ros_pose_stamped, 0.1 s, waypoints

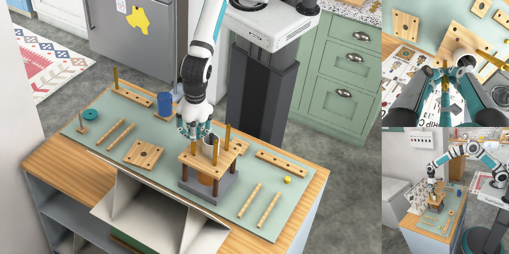R 623 291 257, 0 0 -100, 23 97 0, 9, tips 0 -13 147, 12 -3 147, 7 10 147, -7 10 147, -12 -4 146. Base. Camera 1360 1018 1333, -50 -50 -71, -72 69 2
pose: {position: {x: 0.6233, y: 0.2909, z: 0.2574}, orientation: {x: -0.115, y: -0.993, z: 0.000, w: 0.002}}
gripper: {position: 0.0089}
thumb: {thumb_x: 0.0000, thumb_y: -0.0127, thumb_z: 0.1466}
index: {index_x: 0.0115, index_y: -0.0035, index_z: 0.1470}
middle: {middle_x: 0.0069, middle_y: 0.0099, middle_z: 0.1466}
ring: {ring_x: -0.0073, ring_y: 0.0102, ring_z: 0.1467}
little: {little_x: -0.0123, little_y: -0.0038, little_z: 0.1465}
base: {forward: 0.0000, left: 0.0000, turn_left: 0.000}

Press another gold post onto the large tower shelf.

pose: {position: {x: 0.6231, y: 0.2908, z: 0.2562}, orientation: {x: -0.115, y: -0.993, z: 0.000, w: 0.002}}
gripper: {position: 0.0000}
thumb: {thumb_x: 0.0000, thumb_y: -0.0037, thumb_z: 0.1418}
index: {index_x: 0.0005, index_y: 0.0004, index_z: 0.1404}
middle: {middle_x: -0.0006, middle_y: -0.0009, middle_z: 0.1391}
ring: {ring_x: -0.0003, ring_y: 0.0000, ring_z: 0.1396}
little: {little_x: -0.0001, little_y: 0.0005, little_z: 0.1396}
base: {forward: 0.0002, left: -0.0004, turn_left: 0.000}
